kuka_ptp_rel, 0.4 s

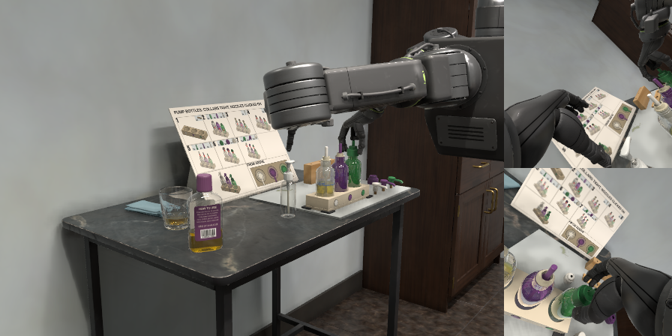R joints 110 41 -119 134 53 -79 112, 443 -127 149, 1 1 -100, 98 -21 1, 43, tips 12 11 105, 20 68 106, 5 68 106, -8 34 56, -18 33 50. L joints 80 76 -94 134 6 -17 76, 476 136 220, 47 -43 -77, -57 51 -64, 80, tips 13 7 104, 18 -86 105, 3 -85 106, -11 -86 103, -24 -86 87. Torso joints 653. Base. Camera -310 1153 397, 65 -73 -20, -75 -66 -1

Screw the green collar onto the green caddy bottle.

R: PTP_REL {A1 0.31, A2 -0.18, A3 -0.42, A4 -0.01, A5 0.01, A6 0.27, A7 0.25}
R: GRIP(38.6)
R: SET_thumb({thumb_x 0.0, thumb_y 3.9, thumb_z 0.0})
R: SET_index({index_x 0.5, index_y -4.5, index_z 0.0})
R: SET_middle({middle_x 0.1, middle_y -4.3, middle_z 0.1})
L: PTP_REL {A1 -0.15, A2 0.00, A3 0.07, A4 -0.02, A5 -0.17, A6 0.02, A7 0.10}
L: GRIP(79.8)
